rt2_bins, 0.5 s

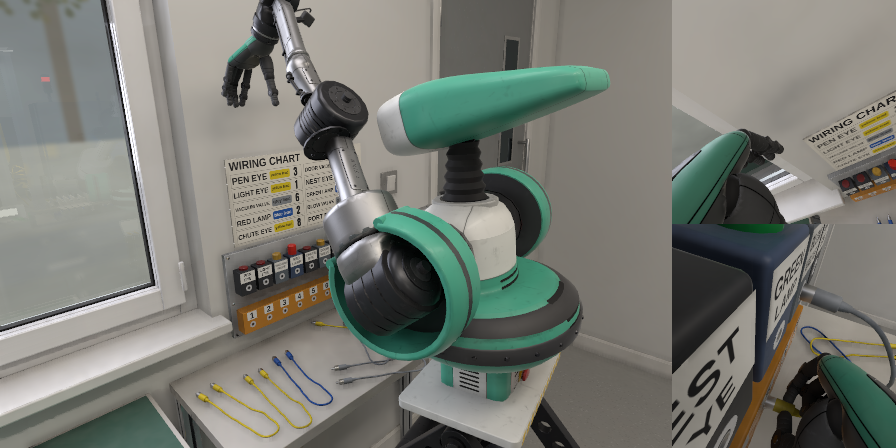R 533 -398 84, 42 4 -91, -17 -98 -12, 0, tips 17 38 105, 18 60 107, 6 45 63, -10 43 56, -22 42 51. L 514 -20 690, 3 0 -100, -100 0 -3, 96, tips 15 12 123, 21 -106 124, 4 -106 125, -13 -107 122, -28 -104 102. Base. Camera -227 649 666, 60 -75 -27, -79 -61 -5

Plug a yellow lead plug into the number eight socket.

0 125 129 129 128 128 128 255 128 128 128 128 128 128 128 128 128 128 128 128 128 128 128 128 128 128 128 128 128 0 128 128 128 128 128 128 128 128 128 128 128 128 128 128 128 128 128 128
